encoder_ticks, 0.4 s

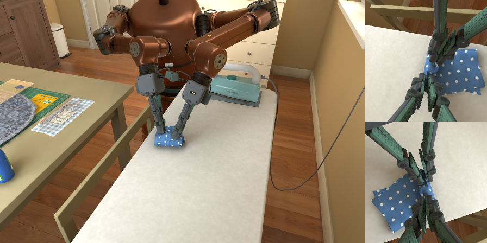R joints 115 8 -61 53 69 -74 -28, 842 261 758, 36 33 -87, 92 5 39, 2. L joints 126 80 -104 94 110 -51 -55, 848 322 757, 40 -28 -87, -92 -6 -39, 8. Torso joints 78. Camera 1494 565 1302, -77 -27 -59, -33 94 0
3357,2136,1358,2647,2833,1207,1725,2,3476,2962,869,3114,3302,1473,1418,8,78

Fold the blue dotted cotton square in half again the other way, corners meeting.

3356,2157,1397,2618,2919,1183,1535,0,3524,2959,824,3190,3213,1465,1667,4,77
